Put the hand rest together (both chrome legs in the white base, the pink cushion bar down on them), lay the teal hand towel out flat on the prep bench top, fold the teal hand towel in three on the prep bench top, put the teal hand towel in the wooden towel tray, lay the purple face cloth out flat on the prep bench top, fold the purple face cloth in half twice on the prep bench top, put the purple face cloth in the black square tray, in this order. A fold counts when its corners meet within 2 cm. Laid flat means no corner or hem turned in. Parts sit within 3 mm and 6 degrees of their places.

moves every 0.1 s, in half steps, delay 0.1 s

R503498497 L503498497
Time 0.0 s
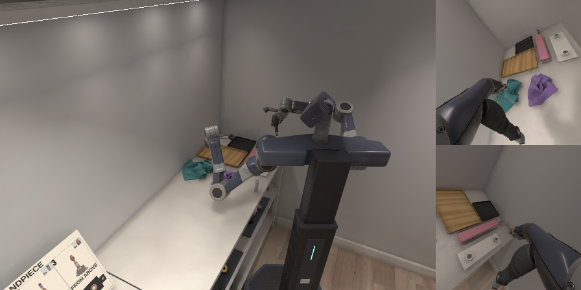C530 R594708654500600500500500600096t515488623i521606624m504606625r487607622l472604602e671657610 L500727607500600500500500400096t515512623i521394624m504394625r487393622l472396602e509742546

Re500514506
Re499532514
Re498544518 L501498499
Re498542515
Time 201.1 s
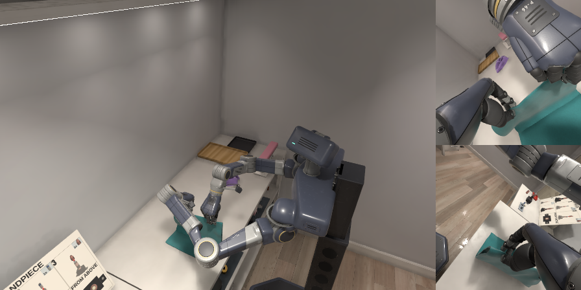C530 R500751502504600508452509413002t515533625i524551626m507549626r490543556l478542551e547725583 L469752518504600508452509413000t514466624i524451625m507451625r490457556l478458551e494723434

R500476492 L499478490
R500484494 L500484494
R500490497 L500490497
hold
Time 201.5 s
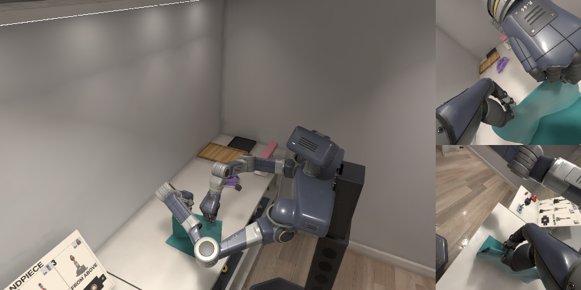C530 R499747500504600508452509413002t515533625i524551626m507549626r490543556l478542551e546722581 L469748516505600508452509413000t514466624i524451625m507451625r490457556l478458551e494721433

hold
L504498502
hold
hold
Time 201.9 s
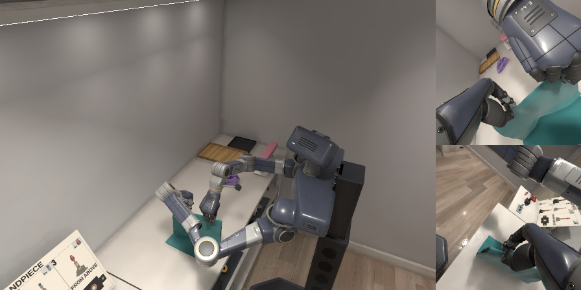C530 R499747500504600508452509413002t515533625i524551626m507549626r490543556l478542551e546721580 L469747516505600508452509413000t514466624i524451625m507451625r490457556l478458551e494721433

hold
hold
hold
hold
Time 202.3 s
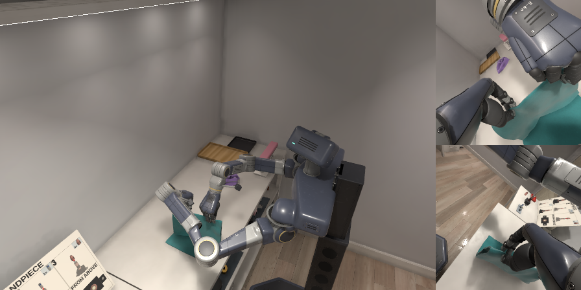C530 R499747500504600508452509413002t515533625i524551626m507549626r490543556l478542551e546721580 L469747516505600508452509413000t514466624i524451625m507451625r490457556l478458551e494721433

hold
hold
hold
hold
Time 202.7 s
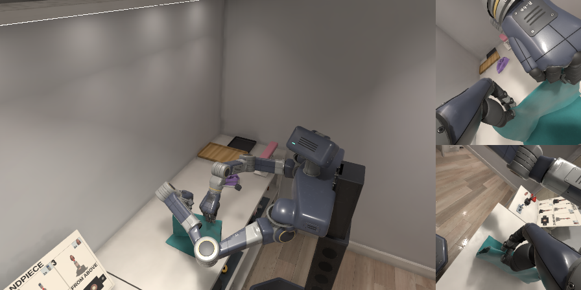C530 R499747500504600508452509413002t515533625i524551626m507549626r490543556l478542551e546721580 L469747516505600508452509413000t514466624i524451625m507451625r490457556l478458551e494721433

hold
hold
hold
hold
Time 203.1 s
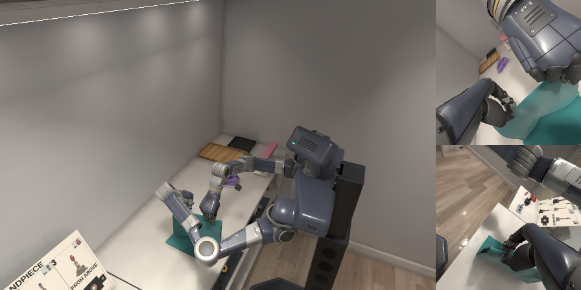C530 R499747500504600508452509413002t515533625i524551626m507549626r490543556l478542551e546721580 L469747516505600508452509413000t514466624i524451625m507451625r490457556l478458551e494721433

hold
hold
hold
hold
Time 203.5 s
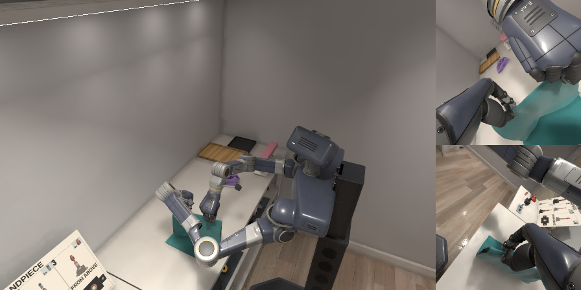C530 R499747500504600508452509413002t515533625i524551626m507549626r490543556l478542551e546721580 L469747516505600508452509413000t514466624i524451625m507451625r490457556l478458551e494721433

hold
R506494503 L503494503
R505488506e501490507 L504488507
R508480512499500501500 L507478510
R510472518 L509470513499500501500e494478511
R515462519499500501500 L512462516
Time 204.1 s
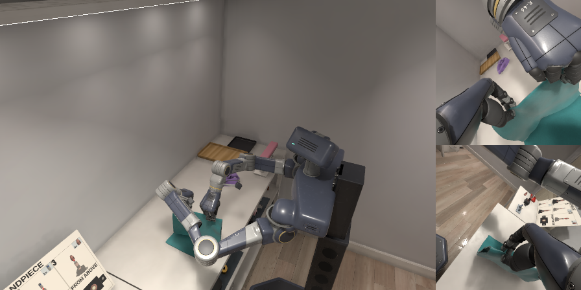C530 R499745501504600507452508413002t515533625i524551626m507549626r490543556l478542551e546720582 L469745518505600508452509413000t514466624i524451625m507451625r490457556l478458551e494720434

R516458521499500501500 L515458519499500501500
R515458519499500501500 L513456520497500503500
R512460519499500501500 L512460522
R514460522497500500500 L513460523499500501500
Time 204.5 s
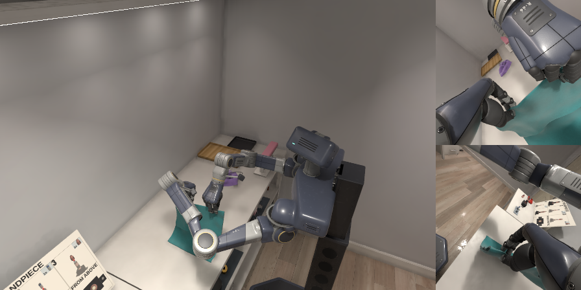C530 R502736505502600506452507412002t515533625i524551626m507549626r490543556l478542551e547717585 L471736521503600506452507413000t514466624i524451625m507451625r490457556l478458551e492714437

R517460525497500500500e504494507 L514462525499500501500e495470524
R520466528499500501500e513484523 L518466529
R521472532499500501500 L520470531499500501500
R521474535 L521472535
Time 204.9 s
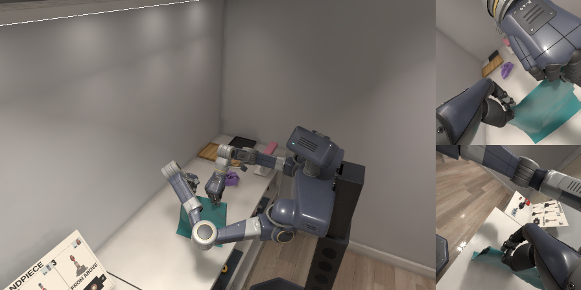C530 R504728510502600504452505412002t515533625i524551626m507549626r490543556l478542551e549714589 L474728527503600505452505413000t514466624i524451625m507451625r490457556l478458551e491708442

R519474536499500501500 L519474539497500503500
R519476536 L521478541e497476538
R521478538497500500500 L522480539499500501500
R521476538 L521478538499500501500
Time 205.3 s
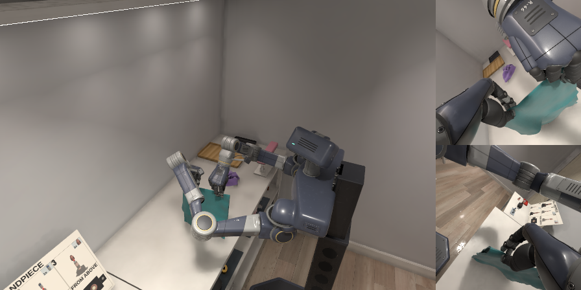C530 R508723518501600503452503412002t515533625i524551626m507549626r490543556l478542551e553712594 L478723535502600503452503413000t514466624i524451625m507451625r490457556l478458551e491703449

R521476538499500501500 L521474535
R519474536499500501500 L522474537499500501500
R521478535 L524478538e504476540
R524482538499500501500 L524482538499500501500
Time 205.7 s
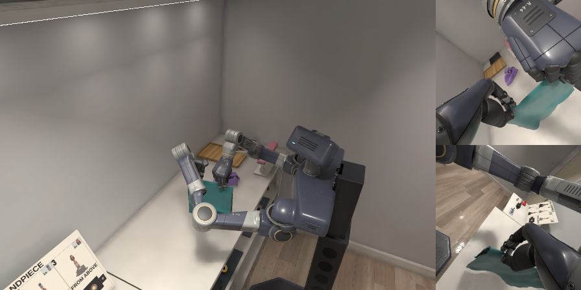C530 R512718527500600501452501412002t515533625i524551626m507549626r490543556l478542551e558713600 L482718543501600501452502412000t514466624i524451625m507451625r490457556l478458551e491699457

R526484541 L521484538499500501500
R525490542e528504526 L522488542
R523494541 L522492542
R525498540 L522496542
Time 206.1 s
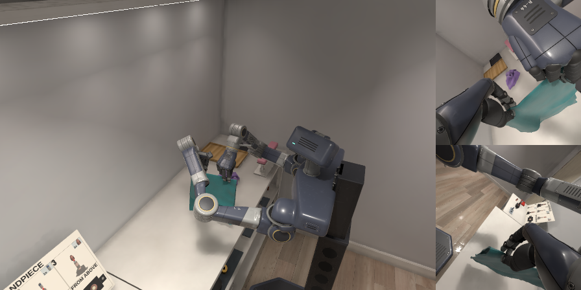C530 R517714536499600500452500412002t515533625i524551626m507549626r490543556l478542551e563713605 L487715552501600500452500413000t514466624i524451625m507451625r490457556l478458551e492695465

R526502541 L523500541
R525502542e531512523 L523500541
R525500542e540500529 L523498541e512492537
R523500544e545492529 L523498541
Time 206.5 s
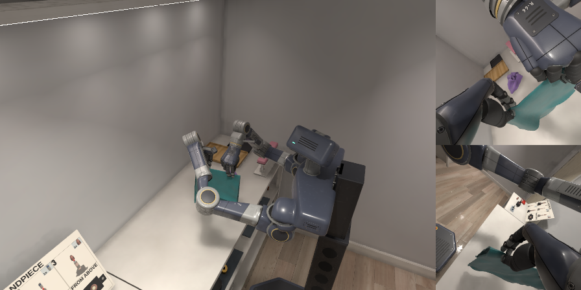C530 R522715545499600500452500412002t515533625i524551626m507549626r490543556l478542551e570716610 L491715562501600500452500412000t514466624i524451625m507451625r490457556l478458551e494695473

R522502539 L522502539
R518514535 L520512534
R514524528 L514524525
R504532507e517524507 L505534506
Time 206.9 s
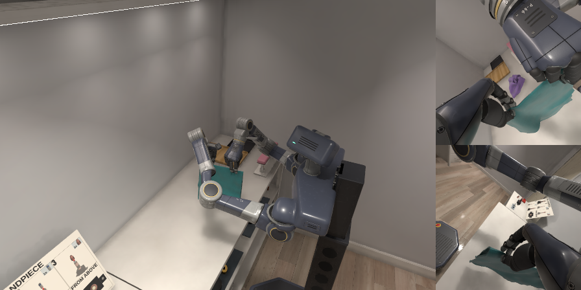C530 R527716555499600500452500412002t515533625i524551626m507549626r490543556l478542551e578717615 L496716571500600500452500412000t514466624i524451625m507451625r490457556l478458551e496694480

R494536487 L498538483
R487534474 L490534468e485520468
R485528465 L486530464
R486526461 L485528462
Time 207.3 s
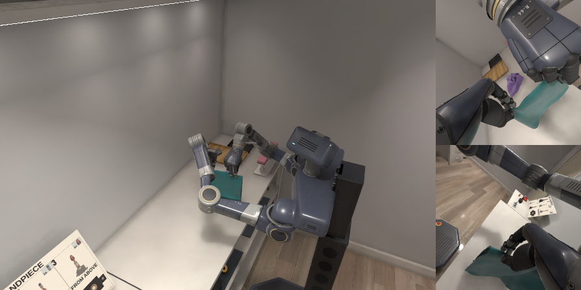C530 R525724554499600500452500412002t515533625i524551626m507549626r490543556l478542551e580722615 L496724570500600500452500412000t514466624i524451625m507451625r490457556l478458551e495698477

R488526463 L483526464
R488524463 L483524464
R486526461 L483524464
R482526459 L482526465
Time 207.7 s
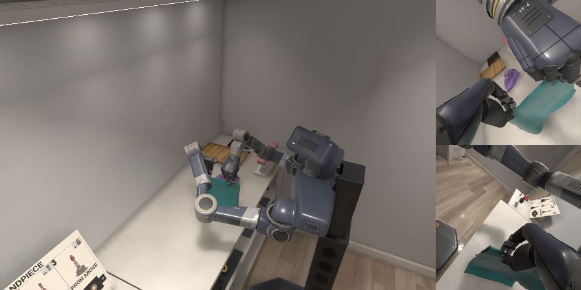C530 R522730546500600501452500412002t515533625i524551626m507549626r490543556l478542551e576725612 L492730562500600501452501412000t514466624i524451625m507451625r490457556l478458551e492703469

R482526459 L482528465e494512470
R486524461 L482526462
R488524463 L484522461
R486524464e477520478 L486524461
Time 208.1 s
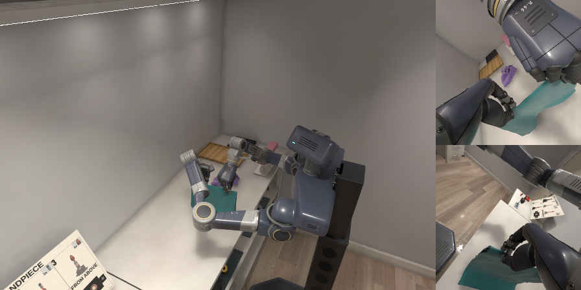C530 R518736538500600501452500412002t515533625i524551626m507549626r490543556l478542551e571727608 L487736554500600500452501412000t514466624i524451625m507451625r490457556l478458551e490707461

R483522464 L486526461
R485524462 L485526462
R488526465 L486526464
R490530468 L486528467
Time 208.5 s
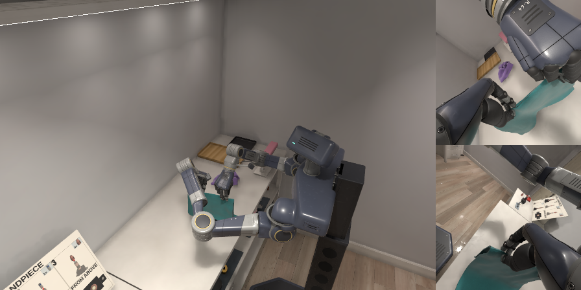C530 R514741530500600501452500412002t515533625i524551626m507549626r490543556l478542551e566730604 L484742546500600501452501412000t514466624i524451625m507451625r490457556l478458551e490712454

R490532471 L485528468e501512477
R489528473 L486524470
R490524474e491506490 L487520474
R491516481 L494514484
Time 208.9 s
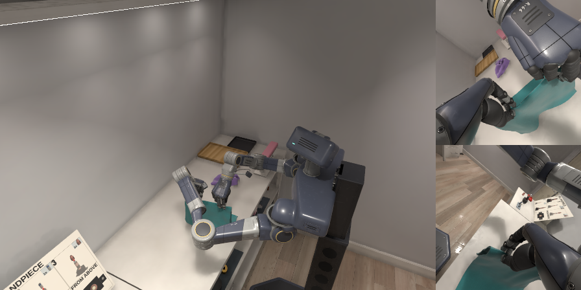C530 R511748523500600501452500412002t515533625i524551626m507549626r490543556l478542551e563733600 L480748539500600500452501412000t514466624i524451625m507451625r490457556l478458551e491715447

R495508491 L498508491
hold
hold
R503498500
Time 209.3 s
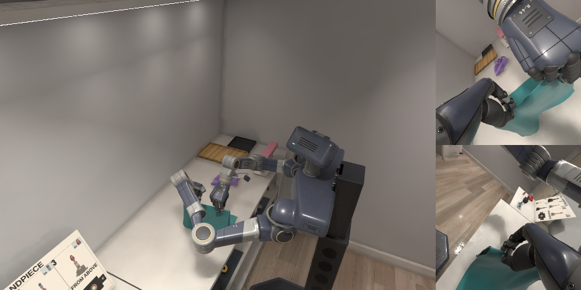C530 R509751520500600501452500412002t515533625i524551626m507549626r490543556l478542551e562733599 L479751536500600501452501412000t514466624i524451625m507451625r490457556l478458551e491717445

hold
hold
hold
hold
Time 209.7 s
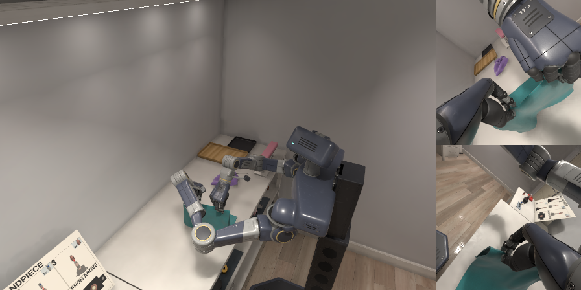C530 R509751520499600501452500412002t515533625i524551626m507549626r490543556l478542551e562733599 L479750536500600500452501412000t514466624i524451625m507451625r490457556l478458551e491717445

L504498502
hold
hold
hold
